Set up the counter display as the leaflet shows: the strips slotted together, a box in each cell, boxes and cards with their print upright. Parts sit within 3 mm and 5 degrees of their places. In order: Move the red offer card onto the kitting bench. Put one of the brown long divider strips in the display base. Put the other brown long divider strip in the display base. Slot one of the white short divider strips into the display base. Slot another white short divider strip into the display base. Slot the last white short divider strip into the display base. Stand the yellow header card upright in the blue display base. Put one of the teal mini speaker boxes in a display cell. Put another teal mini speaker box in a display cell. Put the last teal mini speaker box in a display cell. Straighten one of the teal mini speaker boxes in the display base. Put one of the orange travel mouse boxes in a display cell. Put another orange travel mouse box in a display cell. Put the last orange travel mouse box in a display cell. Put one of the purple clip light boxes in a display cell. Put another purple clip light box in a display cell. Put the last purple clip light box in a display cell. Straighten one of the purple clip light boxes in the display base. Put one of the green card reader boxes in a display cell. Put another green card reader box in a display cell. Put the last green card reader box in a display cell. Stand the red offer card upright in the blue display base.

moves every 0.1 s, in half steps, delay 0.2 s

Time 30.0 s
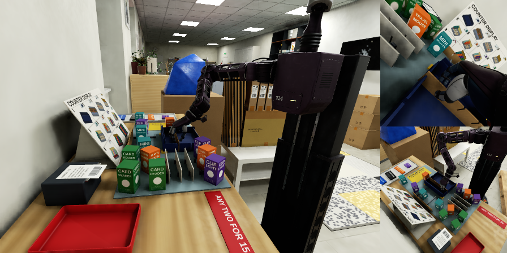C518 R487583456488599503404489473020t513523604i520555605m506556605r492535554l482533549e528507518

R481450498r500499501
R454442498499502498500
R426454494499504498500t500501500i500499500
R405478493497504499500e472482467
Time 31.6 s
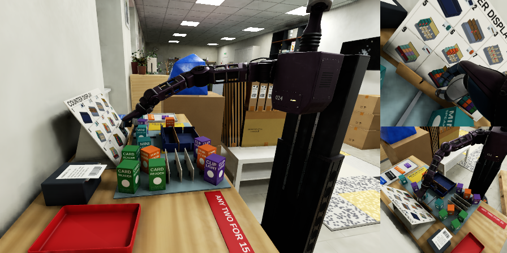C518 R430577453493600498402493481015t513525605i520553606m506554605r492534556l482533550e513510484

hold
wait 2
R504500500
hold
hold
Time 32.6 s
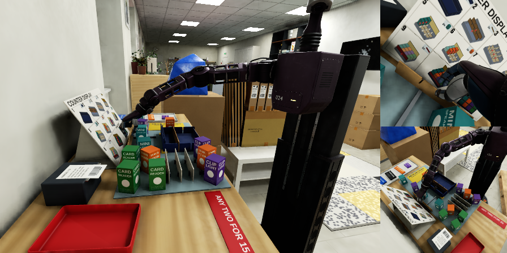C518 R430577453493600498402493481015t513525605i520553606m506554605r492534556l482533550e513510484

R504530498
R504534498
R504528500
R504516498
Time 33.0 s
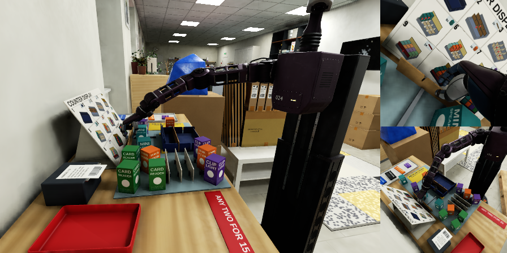C518 R430583453493600498402493481015t513525605i520553606m506554605r492534556l482533550e513513482

hold
hold
Rt500506500i500494500m500495500
hold
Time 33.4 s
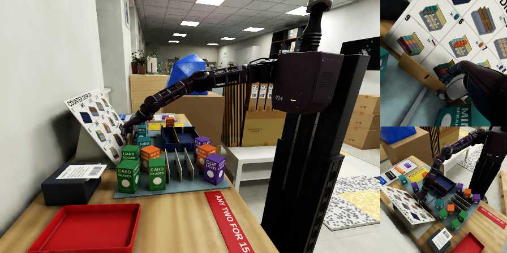C518 R430585453493600498402493481015t513525605i520553606m506554605r492534556l482533550e513515481

Rt500506500i500494500m500495500
Rt500505500i500494500m500494500
Rt500505500i500494500m500495500
Rt500505500m500494500
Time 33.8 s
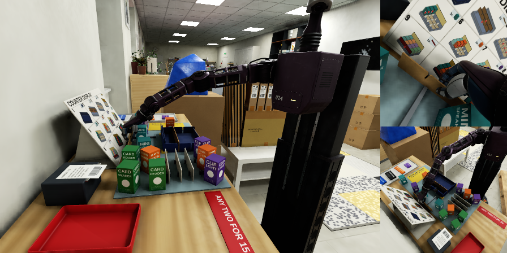C518 R430585453493600498402493481001t513532605i520546606m506546606r492534556l482533550e513515481

Rt500506498i499496498m499499499
Rt501511495i498496497m499498497r500500498l501500498
Rt501514494i498495498m499497497
Rr500500497
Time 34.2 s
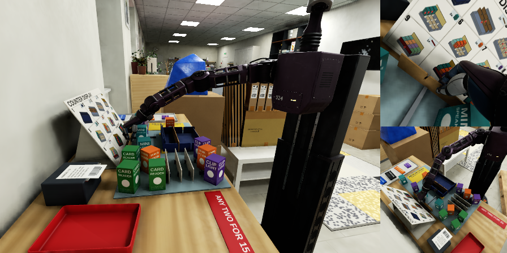C518 R430585453493600498402493481000t512533605i520544606m505546605r492534555l482533549e513515481

Ri499492498m500493498l501500498
Rm500493497r500500498
hold
Rr500500498l500500498
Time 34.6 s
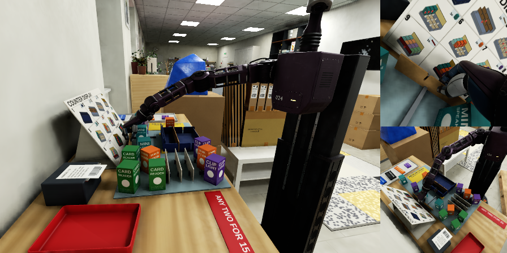C518 R430585453493600498402493481000t512534604i521544606m505545606r492534552l483533547e513515481

hold
R503496501
Rr500500498l500500498
hold
hold
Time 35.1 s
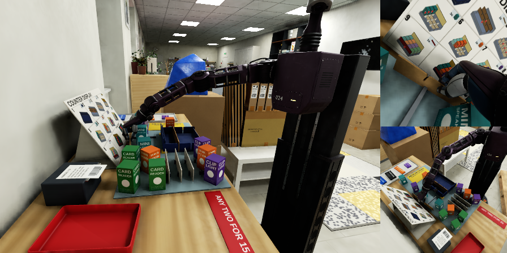C518 R430585453493600498402493481000t512533604i521543606m505545605r492533550l482533545e513515481

R504476498
R504450498t502513495r500501499l500501499
R504422498
R506406499
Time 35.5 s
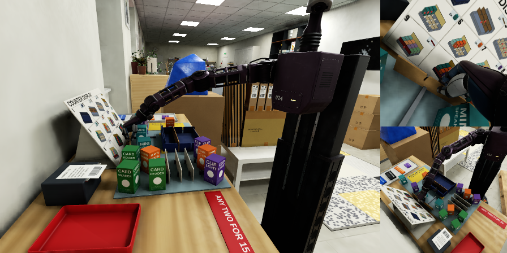C518 R430580453493600498402493481000t512533604i521543606m505545605r492534549l482533544e513512484

R514398502
R529402506r500501499l500501500e513434549
R561436515
R589476523
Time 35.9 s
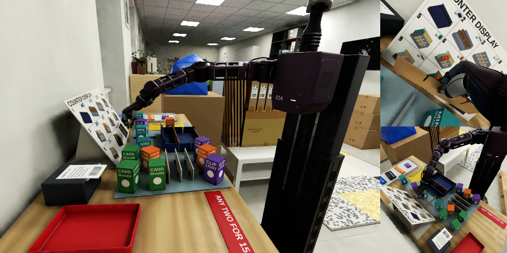C518 R431562454493600498402493481000t512533604i521543606m505545605r492534548l482534543e514499493

R605504528
R608516529t503513496m499495498r499501500
R608522529
R607522528500500500500
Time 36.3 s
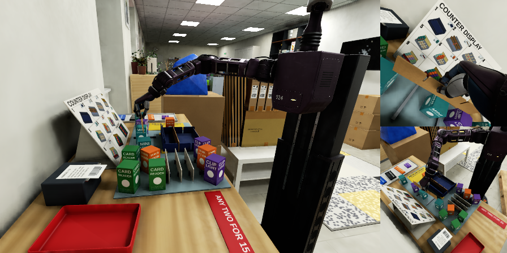C518 R449558459492600499402492481000t512533604i521543606m505545605r492535547l482535543e523496512

R607522528
R608524529
R608524529
R607524528499498498500
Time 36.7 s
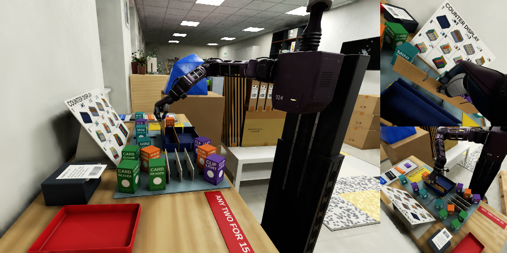C518 R471562466491600498402491481000t513533605i521543606m505545606r491536547l482535543e535500526

R603524528500498500500
R590524525
R564526517
R535528507
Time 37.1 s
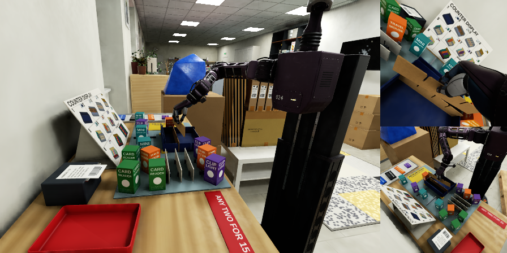C518 R495567473490600498402490481000t513533605i521543606m505545606r491536547l482535543e549503536

R512520501
Rt503513495i497493497m500494497
hold
hold
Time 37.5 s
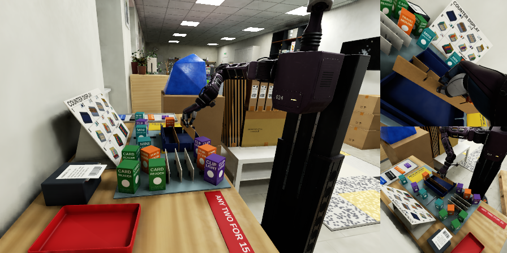C518 R499571474491600498402491481000t513533605i520543606m505545606r491536547l482535543e551504537

hold
hold
hold
R498500496
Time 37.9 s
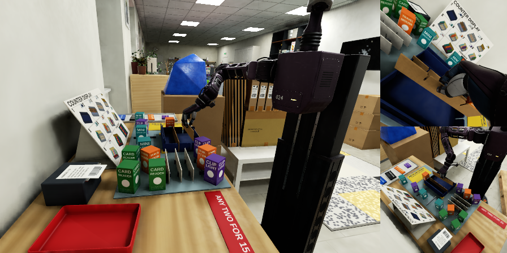C518 R499571474491600498402491481000t513534605i519544606m505545606r491536547l482535543e551504537

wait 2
R502500499
hold
R501500497500502500500
R501500497501506502500
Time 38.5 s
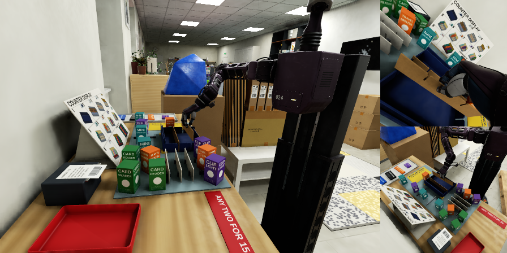C518 R499571474491600498402491481000t513534605i519544606m505545606r491536547l482535543e550504537

R503500496502508504500
R503500496502506504500
R501500497501504502500
hold
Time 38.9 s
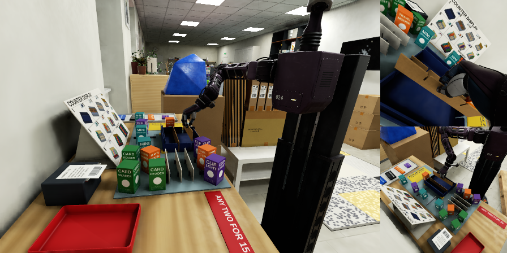C518 R499571474489599499402489485000t513534605i519544606m505545606r491536547l482535543e549504537

hold
R501500497
R501504497
R501510497
R501512497
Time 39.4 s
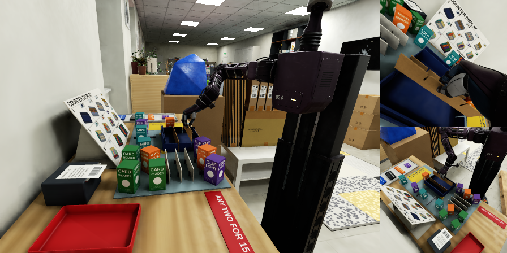C518 R499572474489599499402489486000t513534605i519544606m505545606r491536547l482535543e548504536

R502512499
R502510499
R501510497
R501510497
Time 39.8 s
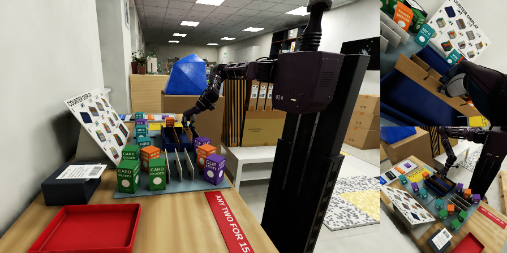C518 R499575474489599499402489486000t513534605i519544606m505545606r491536547l482535543e547504536

hold
Rt502512496
hold
hold
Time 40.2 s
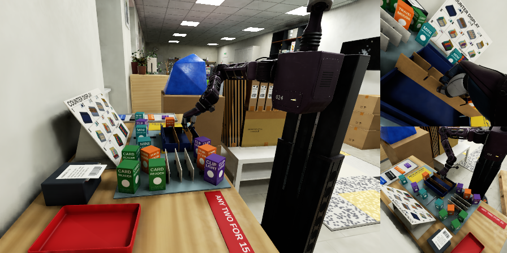C518 R499576474489599499402489486000t513534605i519544606m505545606r491536547l482535543e547504535

R499514498
R499528498
R501530497
R501526497
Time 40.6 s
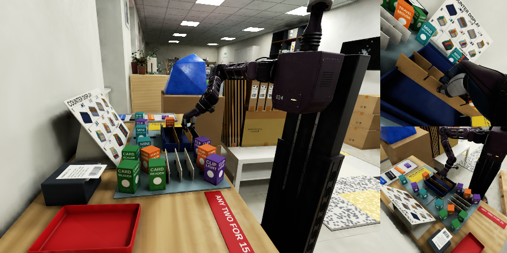C518 R499580474489599499402489486000t513533605i519544606m505545605r491536547l482535543e545505534

R502520499
R502516499e496508497
Re502508499
hold
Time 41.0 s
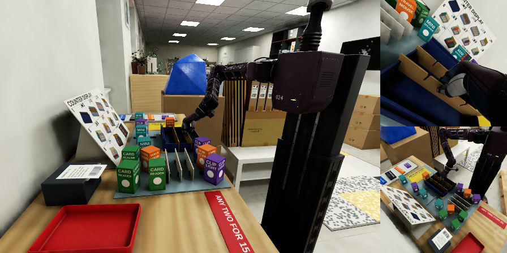C518 R499583474489599499402489486000t513533605i519544606m505545605r491536547l482535543e543506533

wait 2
R501500497t501510497i499494498m500496498
Rt500503499i500498499m500499499
Rt500499500i500501500m500501500
Rt500497500i500503500m500503500
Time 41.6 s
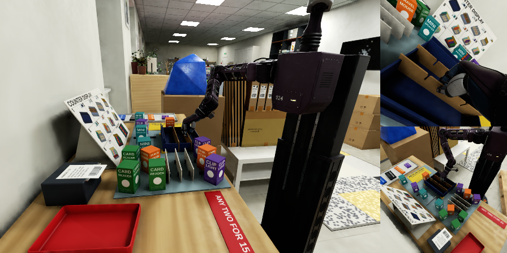C518 R499584474489599499402489486000t512533605i520544606m505545606r491536547l482535543e543507533

Rt500495500i499505500m500505500
Rt500489499i499513499m500510499r500500501l500500501
Rt500492500i500509500m500508500r500498505l500498504
Ri501505500m500504500r500499504l500499503
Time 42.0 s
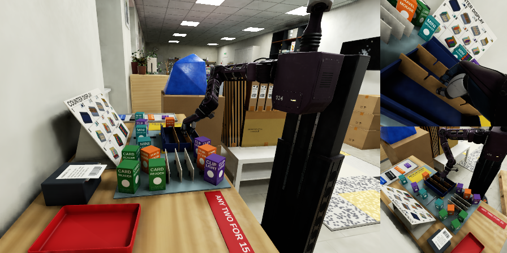C518 R499584474489599499402489486016t512525605i519553606m505553605r491536548l481535544e543507533

Rt500499500l501498503
Rr500500502l501499503
hold
Rr500500502
Rr500500502l500500501
R502498499l500500501
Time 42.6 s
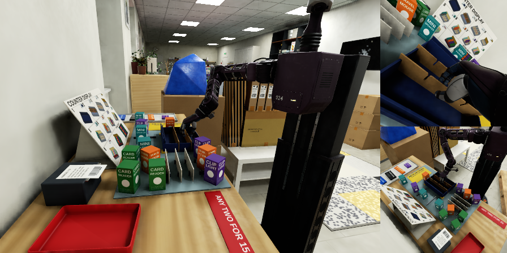C518 R499584474489599499402489486020t512523605i520556606m505555605r491534554l482532549e543507533

R502494499
R501482497r500499501
R501466497
R501448497
R502438499
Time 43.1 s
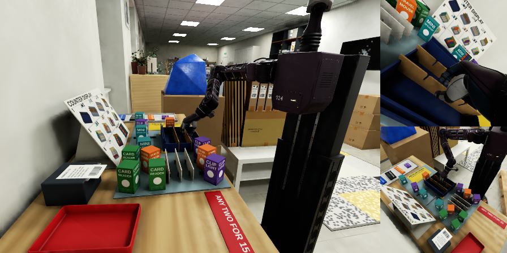C518 R499580474489599499402489486020t512523605i520556606m505555605r491534555l482532550e545506534

R502448499
R501464497
R499482498
R499494498
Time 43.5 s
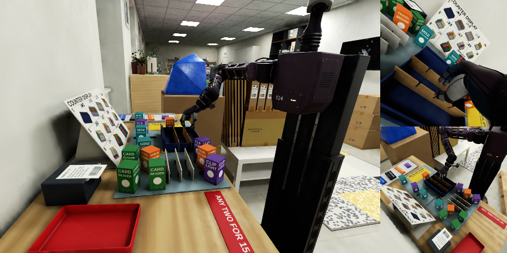C518 R499569474489599499402489486020t512523605i520556606m505555605r491533555l482532550e550504537

hold
hold
B500499499
B502493492
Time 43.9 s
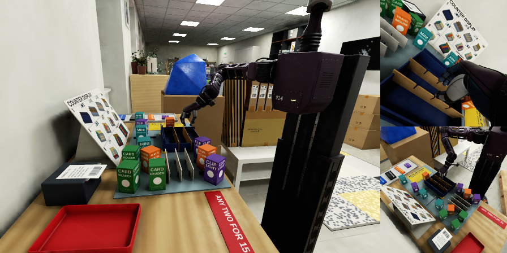C518 R499569474489599499402489486020t512523605i520556606m505555605r491533555l482532550e550504537

B506481479
B509468465
B512458454
B513452448
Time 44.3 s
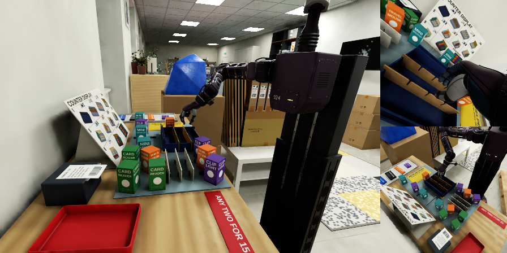C518 R496568485489599500401489491020t512523605i520556606m505555605r491533555l482532550e551504547

B513452448
B511457453
B509466462
B506478475
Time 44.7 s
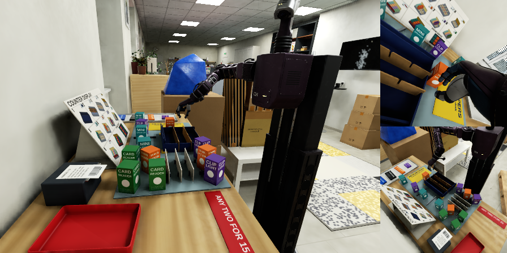C518 R490569524490599501401489508020t512523605i520556606m505555605r491533555l482532550e554504572

B503491489
R503496492
hold
hold
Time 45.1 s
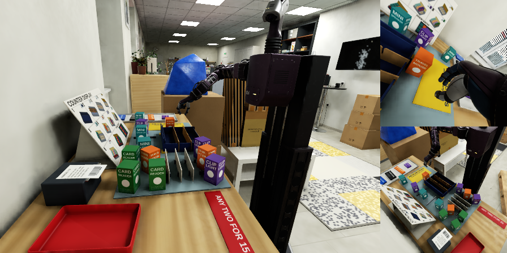C518 R491569530489599502401489511020t512523605i520556606m505555605r491533555l482532550e556504579

hold
hold
hold
hold
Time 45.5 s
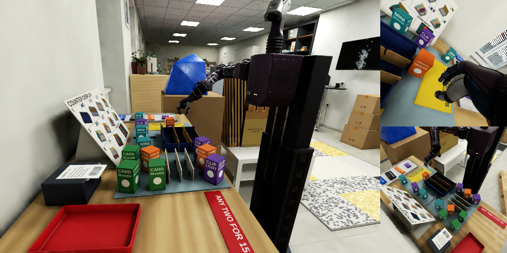C518 R491569530489599502401489510020t512523605i520556606m505555605r491533555l482532550e556504579

hold
hold
R500500496
R503498479500498500500
R505496455497496499500t500501500i500499500
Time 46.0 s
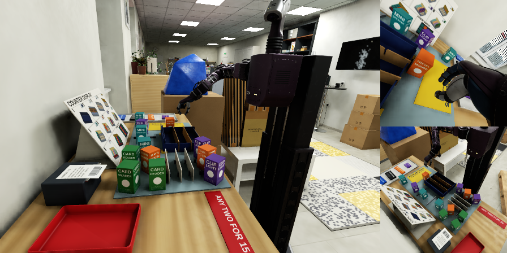C518 R491569530489599502401489510020t512523605i520556606m505555605r491533555l482532550e556504579

R505494428495494498500
R504492409495494498500t500502500i500498500
R505492397493494499500t500501500i500499500m500499500
R506492394493492499500
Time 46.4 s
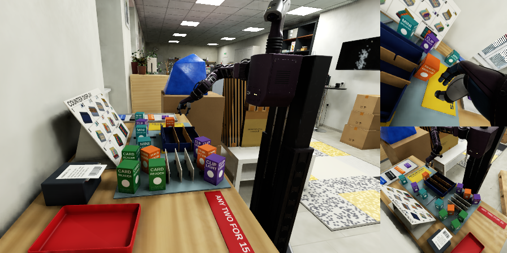C518 R492568519490600499401490508019t512524605i520555606m505555605r491533555l482532550e545505575

R510494393493492499500m500499500e407506439
R508494394493492499500m500499500e409502433
R509496391493492499500e405488415
R510498393493492499500t500501500e404462400
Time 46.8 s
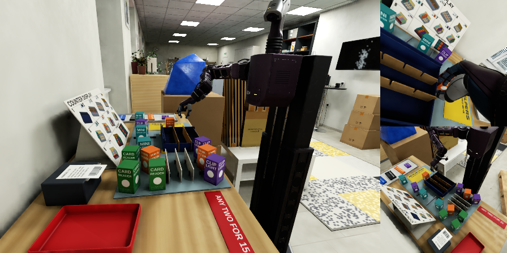C518 R494566494491599493400491502017t512524605i520554606m505554605r491533555l482532550e526506563

R508500394495492498500
R508504394495492498500i500499500e429462383
R509506395492492497500e444470385
R509508395493492499500e456476383
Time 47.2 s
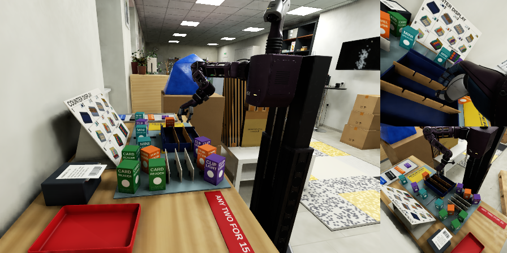C518 R495567475493599489400492498016t513525605i520554606m505554605r491533555l482532550e507500539

R511510395493492499500e467472378
R510512393493492499500e477476380
R511514395493492499500e487500397
R511516395493492499500e493524414
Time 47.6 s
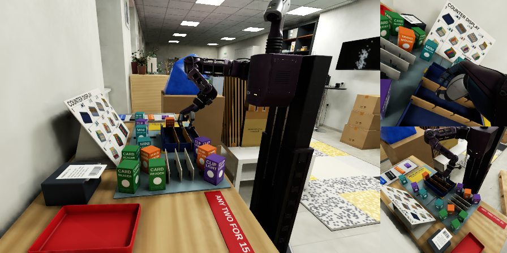C518 R497569452494598483401493492016t513525605i520553606m505554605r491533555l482532550e500494513

R510520397492492497500e500534422
R508520398493492499500e503532420
R509520404493492499500
R508516412493494499500e511526437
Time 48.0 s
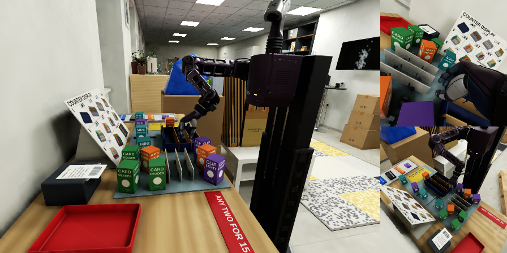C518 R499573430497598478401494487016t513525605i520553606m505554605r491533555l482532550e500500495

R508514434494496501500e511522450
R505508455496496502500e508514467
R503504479e504508485
Re501504497
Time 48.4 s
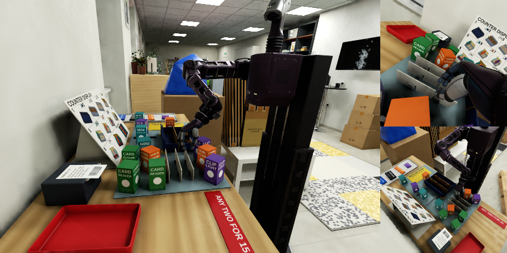C518 R500576414498597474402494484016t513525605i520553606m505554605r491533555l482532550e502504484

hold
hold
hold
hold
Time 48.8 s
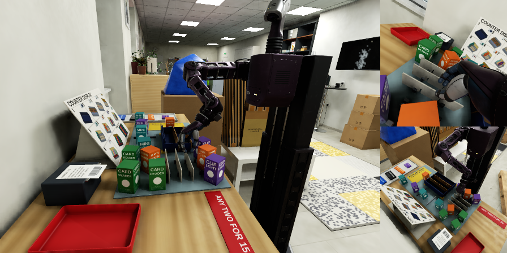C518 R500576412498596474402494483016t513525605i520553606m505554605r491533555l482532550e502505484

R503500501
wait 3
R503516501
R503534501
R502538499e504524494
